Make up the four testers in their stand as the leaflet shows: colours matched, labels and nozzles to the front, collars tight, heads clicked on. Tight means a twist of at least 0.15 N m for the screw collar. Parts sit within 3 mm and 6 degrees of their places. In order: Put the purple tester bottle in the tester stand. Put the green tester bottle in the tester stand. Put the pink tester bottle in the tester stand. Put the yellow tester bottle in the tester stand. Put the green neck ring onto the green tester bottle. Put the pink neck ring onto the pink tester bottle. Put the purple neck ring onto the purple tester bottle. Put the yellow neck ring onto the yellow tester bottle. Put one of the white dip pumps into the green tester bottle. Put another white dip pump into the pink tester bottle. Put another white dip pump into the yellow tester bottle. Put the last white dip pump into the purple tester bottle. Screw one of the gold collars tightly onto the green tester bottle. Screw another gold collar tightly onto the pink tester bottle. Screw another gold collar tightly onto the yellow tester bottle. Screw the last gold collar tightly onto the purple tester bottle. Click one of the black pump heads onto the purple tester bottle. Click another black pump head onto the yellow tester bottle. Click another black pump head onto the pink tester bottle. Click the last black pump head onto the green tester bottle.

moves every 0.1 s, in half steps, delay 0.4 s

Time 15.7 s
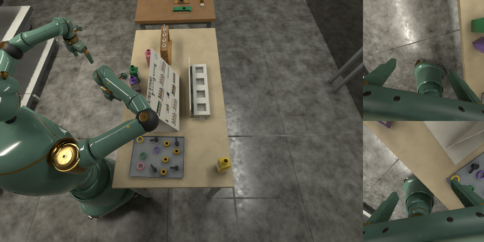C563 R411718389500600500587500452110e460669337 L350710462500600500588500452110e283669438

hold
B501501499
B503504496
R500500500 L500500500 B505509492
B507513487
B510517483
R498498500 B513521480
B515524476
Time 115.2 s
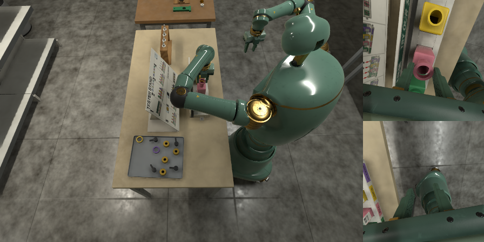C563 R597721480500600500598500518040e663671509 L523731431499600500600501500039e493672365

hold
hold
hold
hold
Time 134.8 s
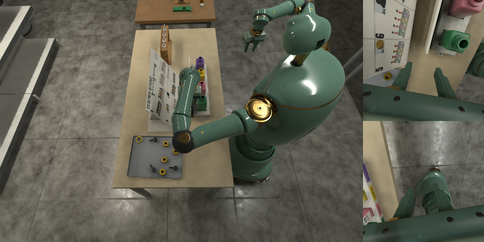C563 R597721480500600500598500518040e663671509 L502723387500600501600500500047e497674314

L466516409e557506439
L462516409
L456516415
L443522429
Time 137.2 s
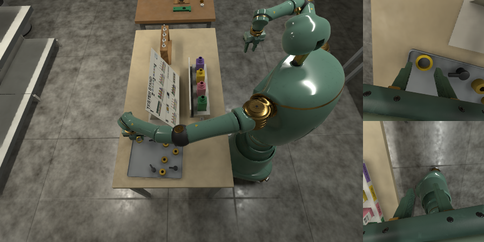C563 R597721480500600500598500518040e663671509 L429760355500600500600500500047e493686328

hold
hold
hold
L500502500
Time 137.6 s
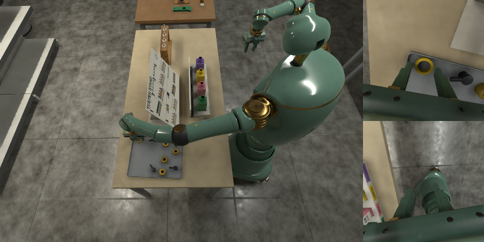C563 R597721480500600500598500518040e663671509 L429763355499600500600501500047e493688329

L500504500
L502506502
L502506500
L500506500
L500508500
L502508500
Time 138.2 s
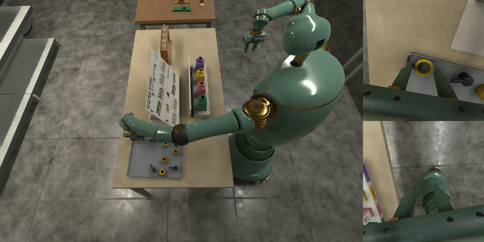C563 R597721480500600500598500518040e663671509 L429764356499600500600501500047e493688329

L502506500
L502504500
hold
hold
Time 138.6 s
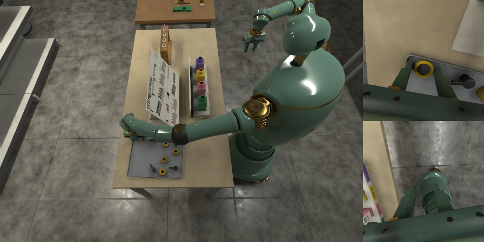C563 R597721480500600500598500518040e663671509 L429766356499600500600501500047e493689330

hold
L500498500500500500495
hold
L502498500500500500495
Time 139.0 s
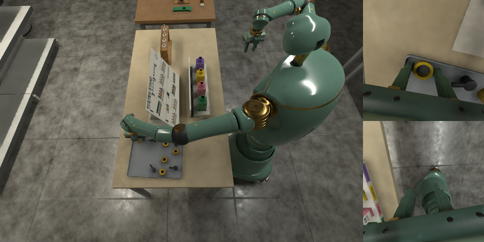C563 R597721480500600500598500518040e663671509 L429767356499600500600501500047e493689330

hold
L500500498500500500495
hold
hold
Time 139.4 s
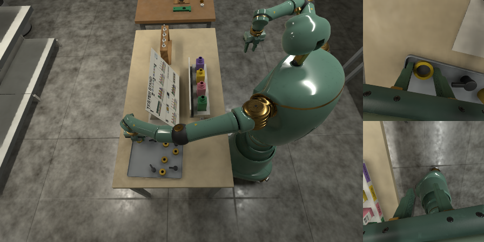C563 R597721480500600500598500518040e663671509 L429767356499600500600501500040e493689330

hold
hold
hold
L500500502
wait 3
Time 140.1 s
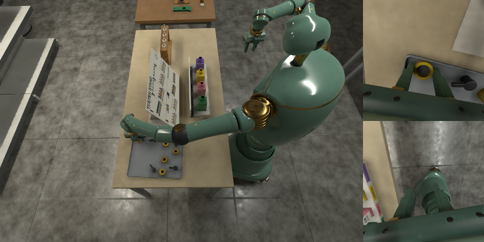C563 R597721480500600500598500518040e663671509 L429767356499600500600501500039e493689330

L502486500
L504470496
L512450480
L523440460
L539446447
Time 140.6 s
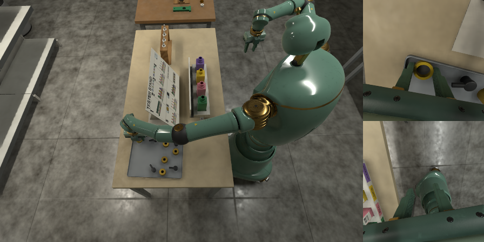C563 R597721480500600500598500518040e663671509 L429767356499600500600501500039e493689331

L555454441
L571456449
L583454462
L588454478
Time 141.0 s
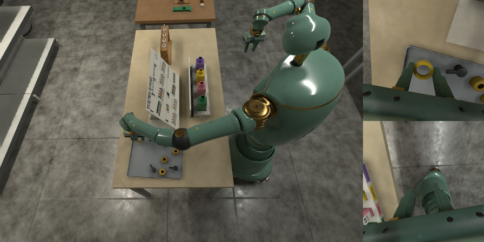C563 R597721480500600500598500518040e663671509 L431757352499600500600501500039e495684321

L590458488
L592460492e549498445
L592460494
L594462500
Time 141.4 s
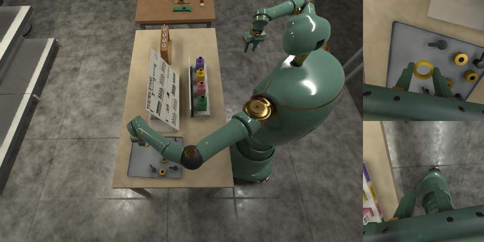C563 R597721480500600500598500518040e663671509 L446747341498600500600502500039e505679300

L596462510e539502465
L589466528
L579470550
L563478571
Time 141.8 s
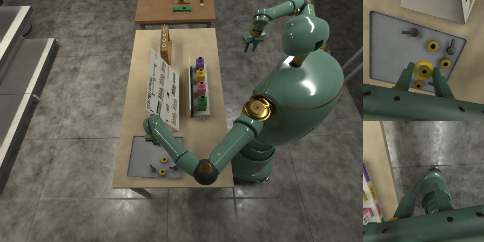C563 R597721480500600500598500518040e663672509 L466738339498600500600502500039e517677287

L548480587
L542480589
L540480589
L536480591
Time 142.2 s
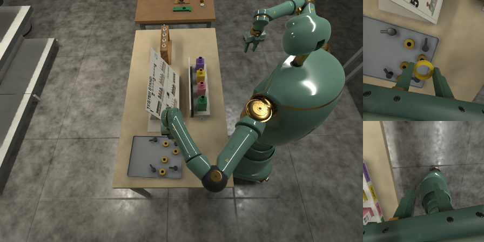C563 R597721480500600500598500518040e663671509 L485731345498600500600502500039e522677283

L532482593
L532484597
L534486597
L534490595e458486597
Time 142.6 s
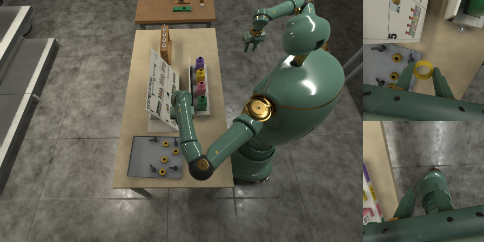C563 R597721480500600500598500518040e663671509 L495726364499600500600501500039e510676294

L532496595
L528498597
L528500597
L528502593
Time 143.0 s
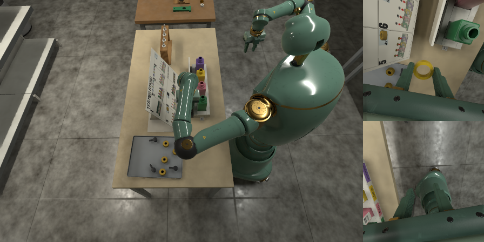C563 R597721480500600500598500518040e663671509 L502723386499600499600501500039e497676314

L528502591
L526500591
L526498593
L528496597
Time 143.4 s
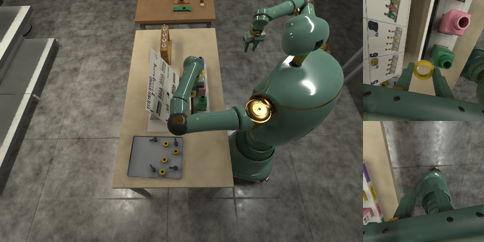C563 R597721480500600500598500518040e663672509 L508723407499600499600501500039e491673337

L532496599
L532498597
L530502591
L521506570e531514565
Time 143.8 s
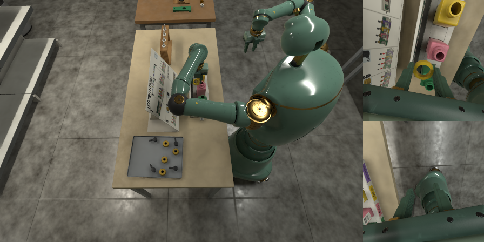C563 R597721480500600500598500518040e663672509 L515723427500600499600500500039e492671359

L509510548
L504516524
L500518508
L498518500
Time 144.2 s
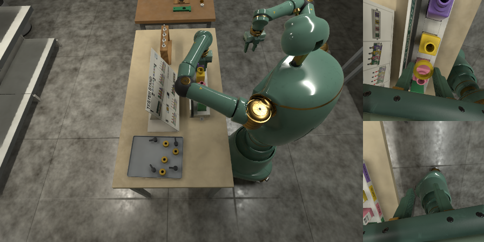C563 R597721480500600500598500518040e663672509 L522723448500600499600500500039e499670380

L498518498
L498516496
L498514498
L500510500
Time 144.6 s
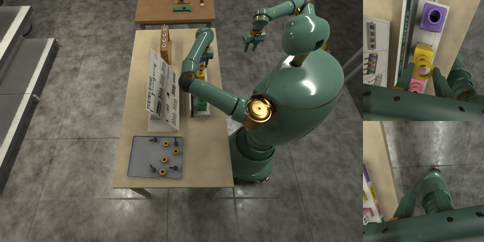C563 R597721480500600500598500518040e663672509 L523726455499600500600501500039e502674386

L500508500
hold
hold
hold
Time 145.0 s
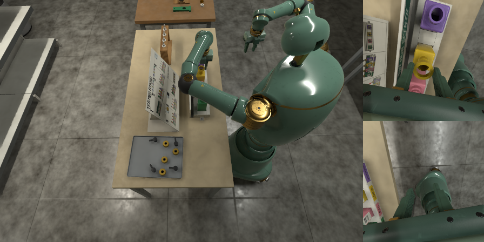C563 R597721480500600500598500518040e663672509 L523730455499600500600501500039e502676386

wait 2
L500500502
L500502502
L502504500
L502504500
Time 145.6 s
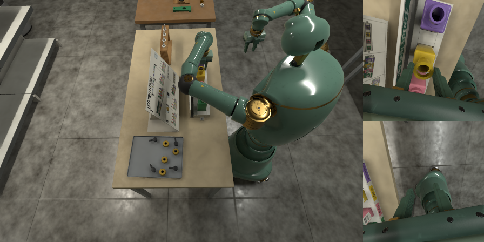C563 R597721480500600500598500518040e663672509 L523731455499600500600501500039e502677386

L500504500
L500504498
L500504498
L500504500
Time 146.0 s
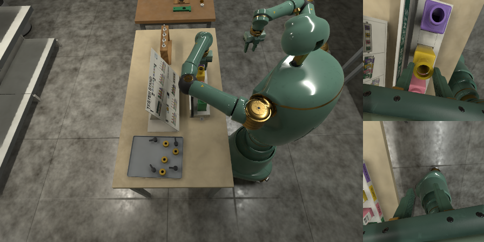C563 R597721480500600500598500518040e663672509 L523731455499600500600501500039e502677386

hold
hold
hold
hold
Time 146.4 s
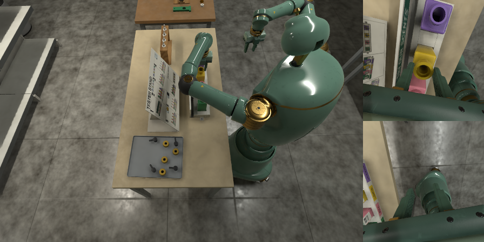C563 R597721480500600500598500518040e663672509 L523733455499600500600501500039e502678386

L500502500
L500504500
L502506500
L502508500
L500512498
L500512498
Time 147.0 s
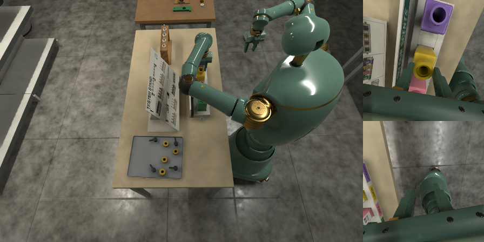C563 R597721480500600500598500518040e663672509 L523733456499600500600501500039e502678386

L500512498
L500512498
L500508498
L502504498500500500515
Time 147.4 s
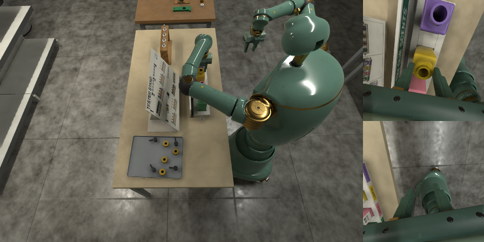C563 R597721480500600500598500518040e663672509 L523736456499600500600501500039e502680386

hold
hold
L500498500
hold
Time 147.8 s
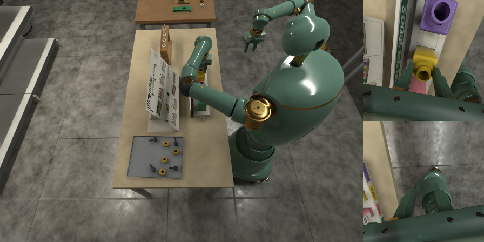C563 R597721480500600500598500518040e663672509 L523738455499600500600501500039e502681386

hold
L500486498
L500468498
L500442496
L496424486
L487436454
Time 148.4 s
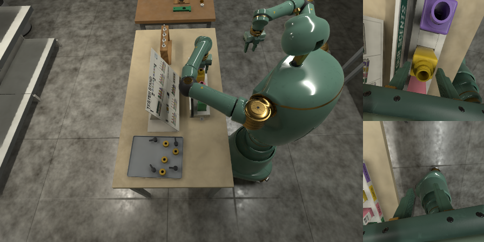C563 R597721480500600500598500518040e663672509 L523738455500600500600500500054e502682386

L476460423500500500503
L468480407
L468492401498500500495
L474494401
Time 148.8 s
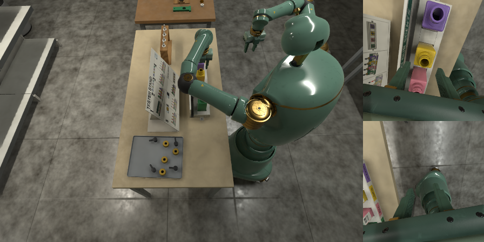C563 R597721481500600500598500518040e663672509 L522725453499600500600501500054e501674385

L478494404e480506406
L476496402
L470500397
L472498397
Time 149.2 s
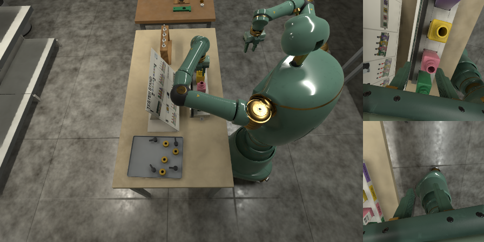C563 R597721480500600500598500518040e663672509 L516721433499600501600501500052e494670366

L474498399498500498503
L474496403
L478496412498500500495
L485496434
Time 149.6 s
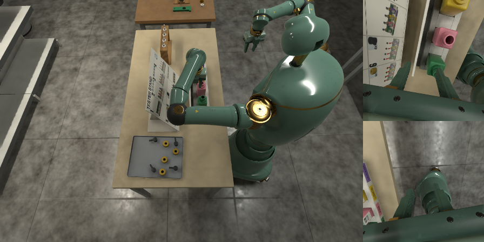C563 R597721480500600500598500518040e663672509 L510720411499600501600501500052e491671344

L493498460
L496500482
L500500494
hold
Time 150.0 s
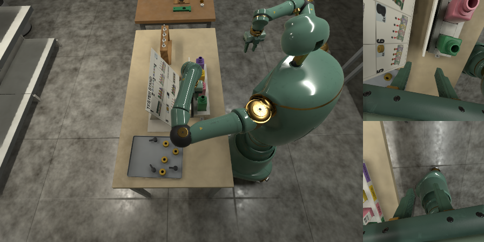C563 R597721480500600500598500518040e663672509 L505719392499600501600501500050e494672322

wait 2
B500498504
B501493512
B502488521
B503483529
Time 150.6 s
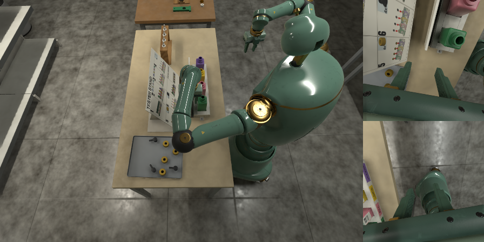C563 R597721480500600500598500518040e663672509 L504719388499600500600501500050e496673317

B504478538
B505474546
B507469552
B508465559
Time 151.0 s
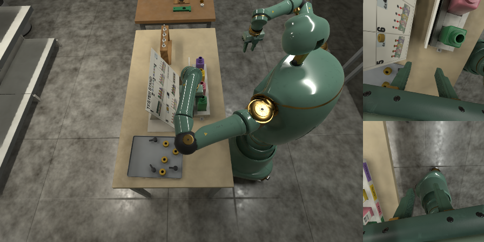C563 R595721482500600500598500521040e660672513 L505719386499600500600501503050e500673314

B508463565
B508460570
L500500498 B509458573
B510456576
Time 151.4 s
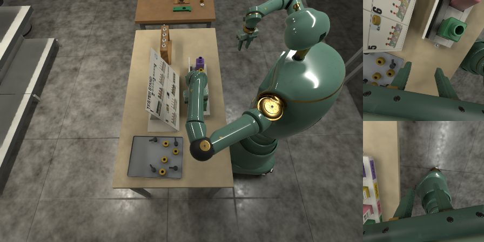C563 R587721486500600500594500534040e647672526 L511719380499600500599501517050e515673308

B511454579
B511454581
B510454580
B510454580
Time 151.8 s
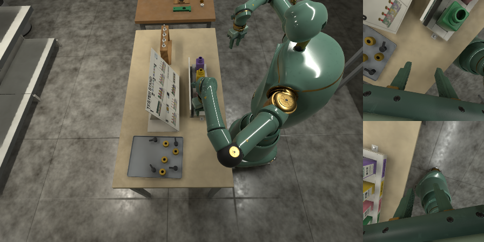C563 R573721492500600500585500553040e624672543 L522719371499600500593501537050e541673302

B510455578
B510457575
B510459572
B509461567
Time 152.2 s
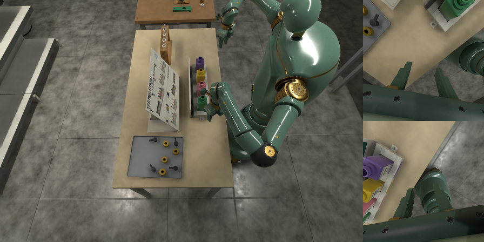C563 R556721494500600500569500572040e593672556 L536719365499600500581501559050e571673302

B507464561
B506468556
B506473549
B505476542
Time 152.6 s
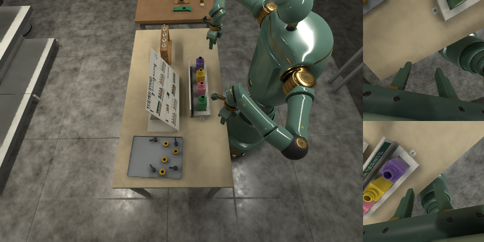C563 R540721493500600500550500586040e561672561 L550719362499600500565501576050e599673309

B504480533
B503485524
B501491516
hold
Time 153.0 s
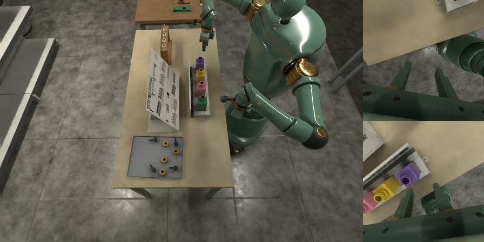C563 R529721489500600500535500594040e538672560 L561719362500600499551501586050e619673319

hold
hold
hold
hold
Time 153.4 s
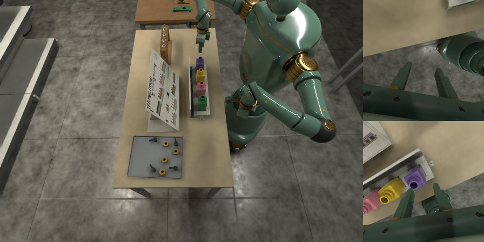C563 R524721487500600500527500596040e527672559 L566719363500600499544501590050e627673324

hold
R494498502500506500500
R486498508500512500503
R472496513500520500500
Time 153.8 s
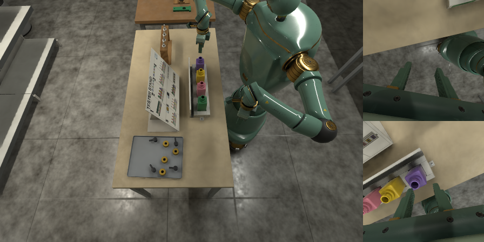C563 R524721487500600500527500596040e527672558 L566719363500600499544501590050e627673324

R460496519500528500493
R450496521500534500500
R446496523500536500500
R444494523500536502500
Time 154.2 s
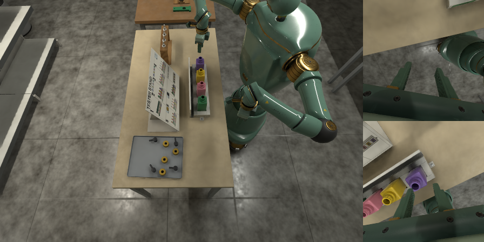C563 R522721487500600500531500595043e527672559 L566719363500600499544501590050e627673324

R444494523500536502497
R444496523500536500507
R444498523500536500500
R444498523502534502500
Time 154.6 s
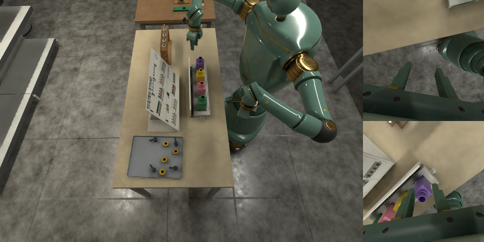C563 R512720492501600500553500585036e529672561 L566719363500600499544501590050e627673324

R443500525502534502500
R441500527500536502500
R441502529500536502500
R443502529500536502500
